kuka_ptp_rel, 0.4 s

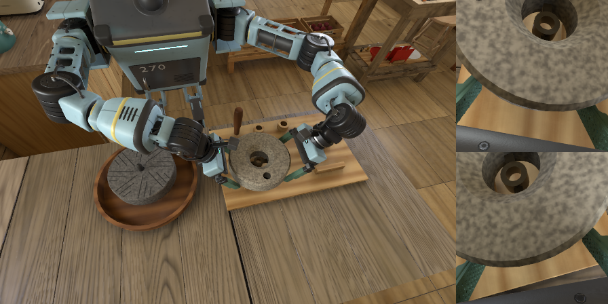R joints 126 3 -100 68 115 -52 155, 578 137 59, 7 56 -82, 99 -12 0, 110. L joints 118 50 -86 69 -57 85 -78, 594 293 62, -7 -58 -81, -99 11 0, 110. Torso joints 384. Base. Camera 877 26 634, -52 16 -84, 26 97 3

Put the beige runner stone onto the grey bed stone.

R: PTP_REL {A1 2.47, A2 0.58, A3 0.95, A4 0.12, A5 1.80, A6 -2.06, A7 0.04}
L: PTP_REL {A1 3.23, A2 -0.55, A3 -1.01, A4 -0.10, A5 1.32, A6 1.38, A7 1.69}
